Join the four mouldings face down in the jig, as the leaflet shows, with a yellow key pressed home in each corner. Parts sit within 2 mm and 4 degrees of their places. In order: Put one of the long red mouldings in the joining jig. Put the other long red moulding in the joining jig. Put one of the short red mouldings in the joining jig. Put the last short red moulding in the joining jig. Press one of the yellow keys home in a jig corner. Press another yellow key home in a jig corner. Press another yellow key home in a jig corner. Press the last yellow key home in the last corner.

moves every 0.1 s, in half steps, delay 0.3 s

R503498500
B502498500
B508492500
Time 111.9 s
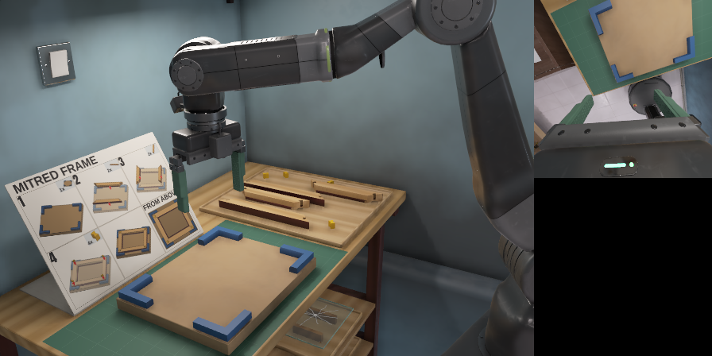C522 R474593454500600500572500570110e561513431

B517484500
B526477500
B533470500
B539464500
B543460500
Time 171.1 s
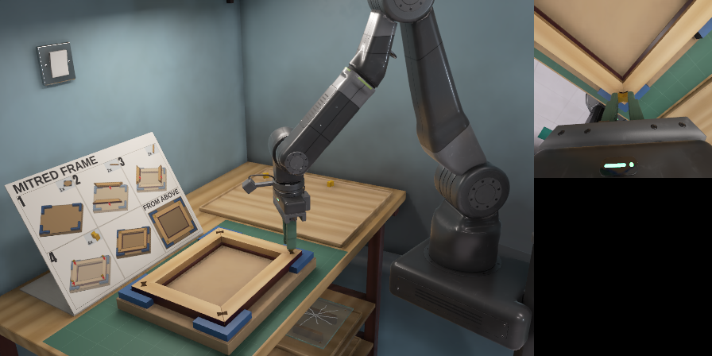C522 R508646508500600500477500597017e561512499

hold
hold
R503498503
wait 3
R501502501
R504506501
R504508501
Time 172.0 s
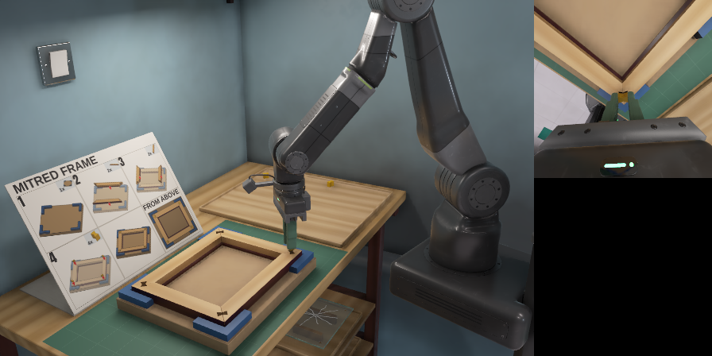C522 R509646508500600500477500597017e561512500

R504510501
R503510500
R503510500
R503512500
R501510501
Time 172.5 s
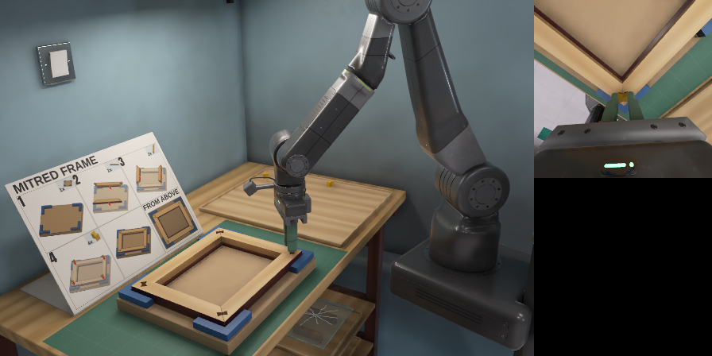C522 R509648508500600500477500597017e560512499

hold
hold
R501500501500500500514
R501500501500500500507
hold
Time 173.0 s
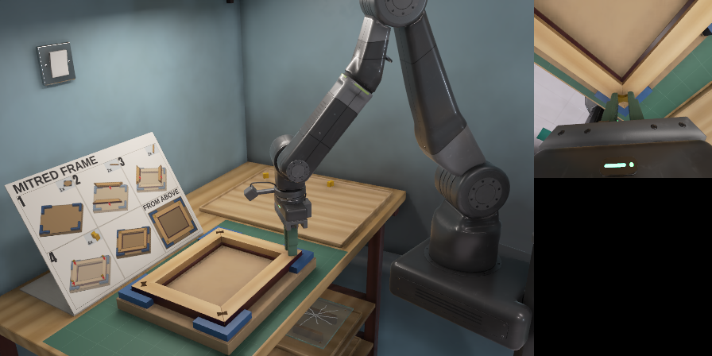C522 R509651508500600500477500597017e557513499

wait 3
R503498500
R503490500
R501480501
R501484501
hold
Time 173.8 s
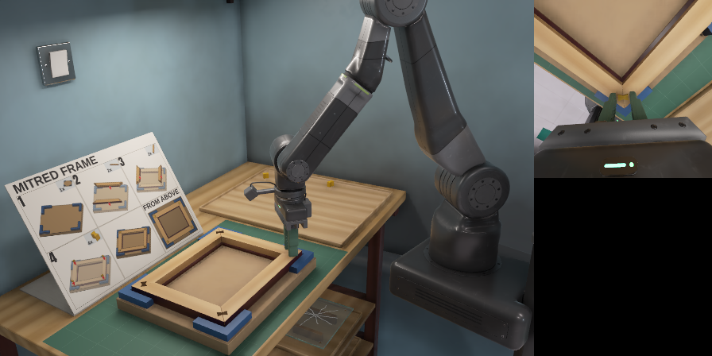C522 R509650508500600500477500597024e557513499

hold
R501498501500500500476
hold
hold
hold
hold
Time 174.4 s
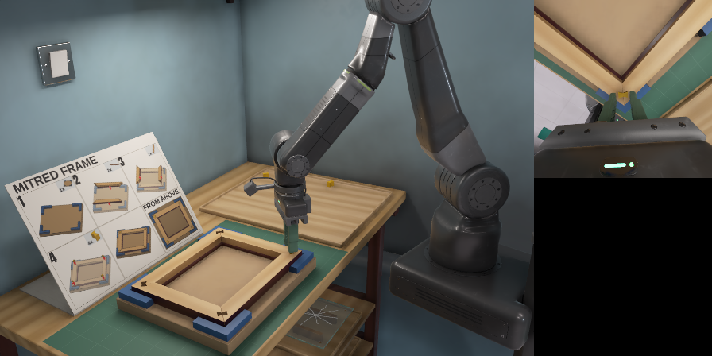C522 R509648508500600500477500597024e560512499

hold
R501502501
R501508501
R501512501
R501512501
R504510501
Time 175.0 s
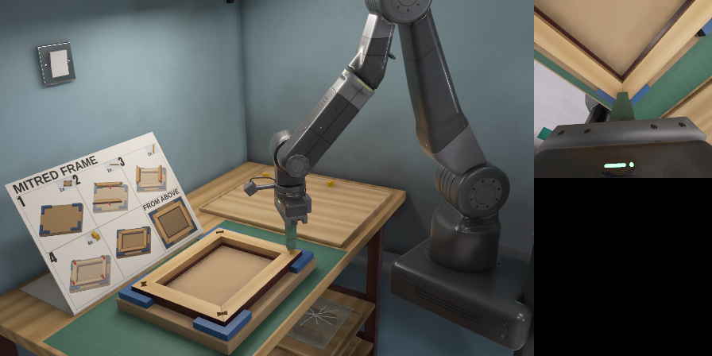C522 R509648508500600500477500597000e560512499

R504508501
R504508498
hold
hold
R506486503
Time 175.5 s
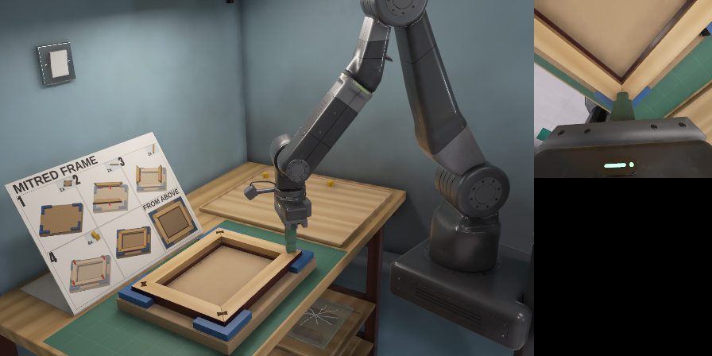C522 R509650509500600500477500597000e558513499

R507468507500500500532
R512460525500502500500
R517466546500506500500
R520482572500512500500
R525496590500520500500
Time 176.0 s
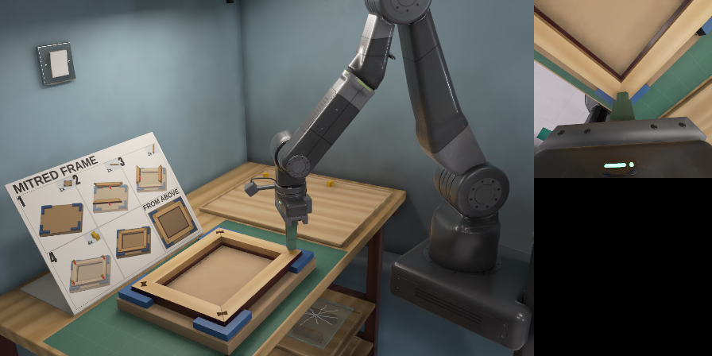C522 R510647509500600500477500597000e561512500

R529500600500526500500
R532500602500528500500
R534502604501530499500
R534506604501530499500
R534504601503530500500
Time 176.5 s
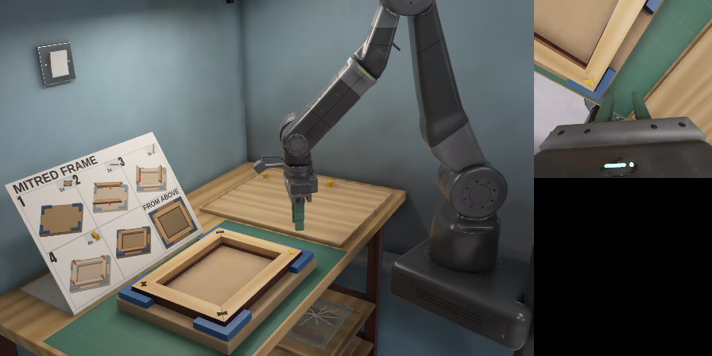C522 R515643529500600500491500600032e566510509

R534500601503530500500
R534498604501530501500
R532500605500530500500
R532502605501530499500
R531504604501528499500
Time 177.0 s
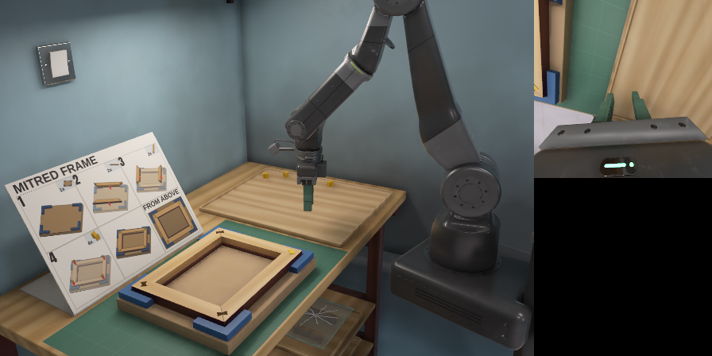C522 R523644557500600500519500598032e566511522

R532506602503528500500
R535506602503530500500
R538504602501530499500
R539502601501530499500
R538502602501530499500
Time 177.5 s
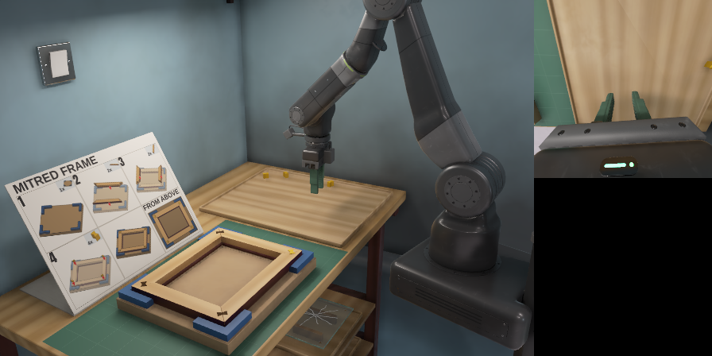C522 R531645585500600499545501590032e566514538

R535500602501530501500
R532500597501528501500
R528504590501524499500
R523518577501518499500
R518530559501510499500
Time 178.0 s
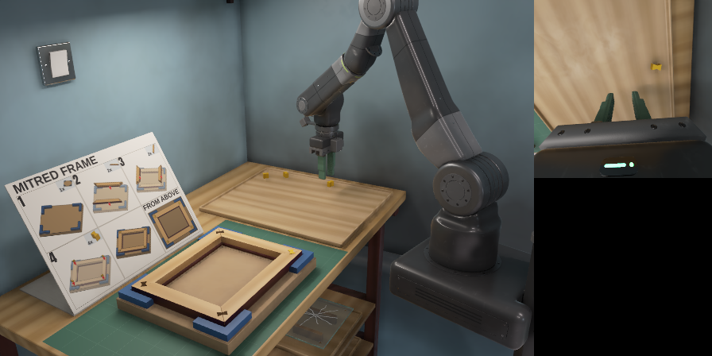C522 R540645613500600499568501573032e567521554

R511538532501506501500
R503538511501502501500
R501524501
hold
hold
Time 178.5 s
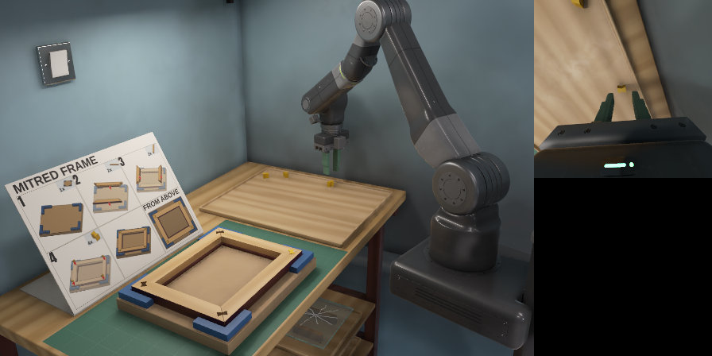C522 R545652632500600499578500563032e567530568

hold
hold
hold
R500498497
R498498496
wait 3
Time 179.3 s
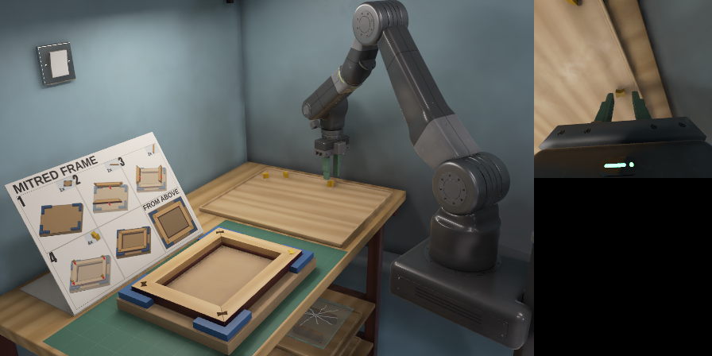C522 R545655632500600500578500563032e566531569

R500508497500496500500
R498518496500492500500
R500522494
R500518494
hold
R500502497
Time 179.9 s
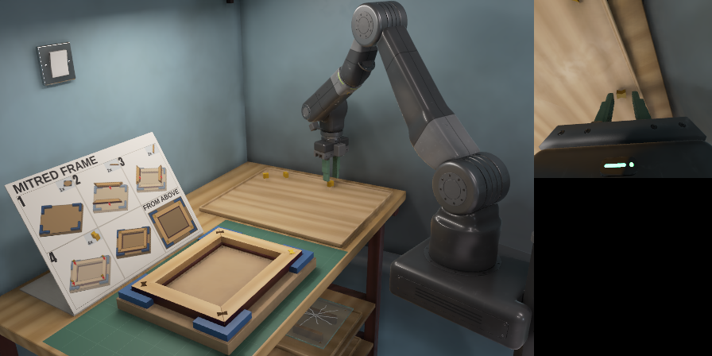C522 R545657632500600500576500565032e565532570

R500498497500498500468
hold
hold
hold
hold
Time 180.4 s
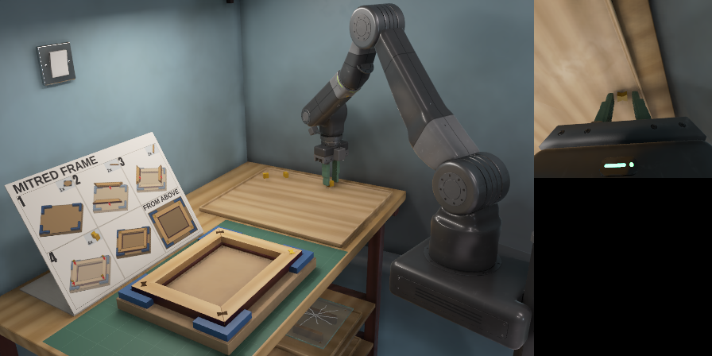C522 R545659631500600500575500566032e565533571

hold
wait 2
R501476499
R499452499
R499436499
R497436497
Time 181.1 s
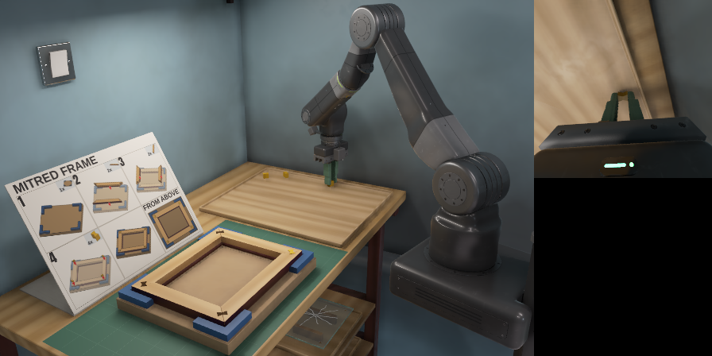C522 R545659631500600500575500566017e565533571

R499460499
R499486499
hold
hold
R492498476
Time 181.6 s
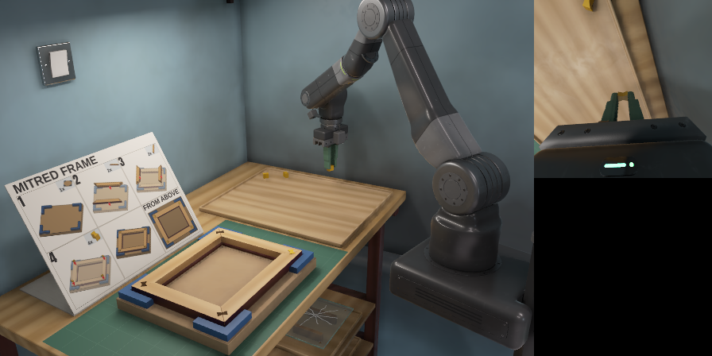C522 R544646631500600500575500566017e568527565

R485498452500502500500
R473496430
R464496413500504500500
R462496403500506500500
R466498399500508500500
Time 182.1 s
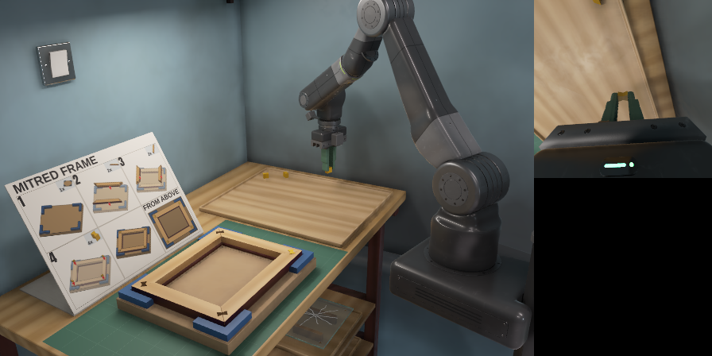C522 R542646625500600500576500565017e568525562

R464500396500508500500
R458500396500508500500
R458498399499508501500
R462496400499510501500
R464496402499510501500
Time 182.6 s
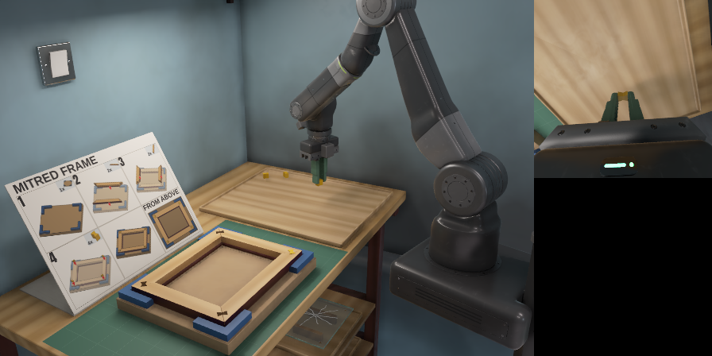C522 R532646598501600501580499561017e565518547

R465496400499508501500
R462492400499508501500
R462490400500508500500
R461492402499508499500
R461496402497510500500
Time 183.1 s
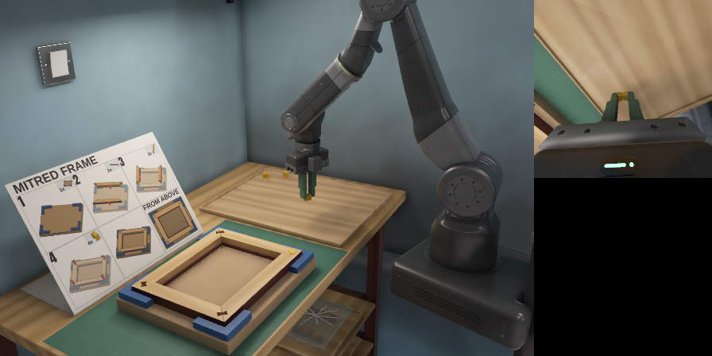C522 R522645571500600501584500554017e563514531

R459498403499510501500
R459496403499508501500
R459496403499508501500
R458496402499508501500
R457500401499508501500
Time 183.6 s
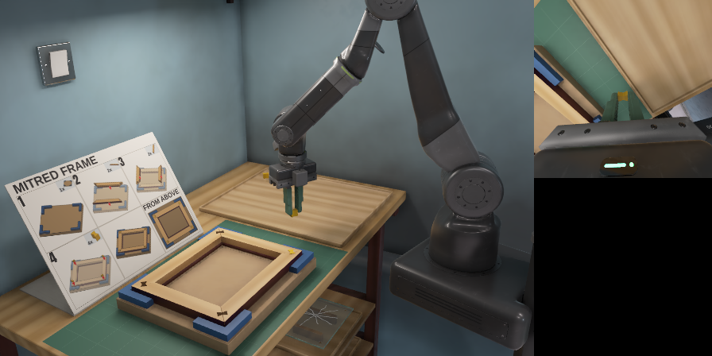C522 R512644547500600501588499547017e561512517

R457500401499508501500
R459496401497510500500
R464492402499510499500
R461494399500508500500
R456496398499508501500
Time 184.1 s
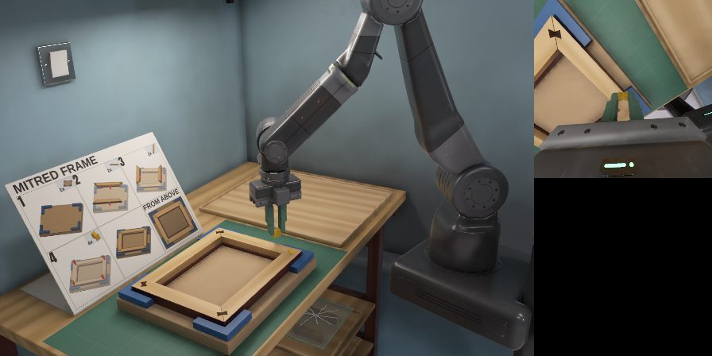C522 R500643517500600501592500539017e558513505

R458498399499508501500
R461498402499508501500
R459500403497508500500
R458502405497508500500
R461502402500508500500
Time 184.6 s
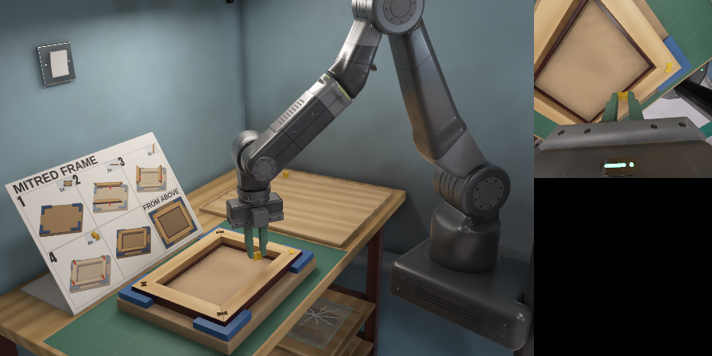C522 R489642489500600501595500531017e554516492

R462498400500508500500
R467496407
R471498423499502501500
R480510448
R489520473
